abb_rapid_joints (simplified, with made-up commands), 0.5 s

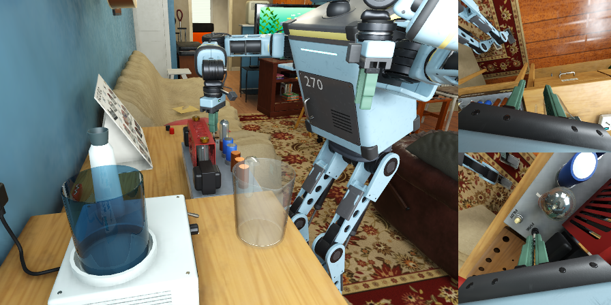R joints 110 42 -99 113 -95 81 -59, 442 -176 116, 0 0 -100, 76 64 0, 5. L joints 129 78 -78 127 -68 111 -161, 331 361 333, 0 0 -100, 57 82 0, 38. Torso joints 449. Base. Camera 869 819 496, -41 -82 -40, -90 44 1
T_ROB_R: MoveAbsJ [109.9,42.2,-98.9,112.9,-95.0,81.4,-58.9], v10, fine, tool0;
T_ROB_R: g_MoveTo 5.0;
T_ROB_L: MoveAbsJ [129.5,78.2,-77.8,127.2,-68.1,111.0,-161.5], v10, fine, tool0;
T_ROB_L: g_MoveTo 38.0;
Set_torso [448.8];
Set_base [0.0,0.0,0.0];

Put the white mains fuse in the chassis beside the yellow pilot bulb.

T_ROB_R: MoveAbsJ [109.3,41.8,-99.2,112.6,-95.7,80.9,-58.7], v10, fine, tool0;
T_ROB_R: g_MoveTo 0.5;
T_ROB_L: MoveAbsJ [129.5,78.2,-77.9,127.1,-68.2,111.0,-161.5], v10, fine, tool0;
Set_base [0.1,0.0,0.0];
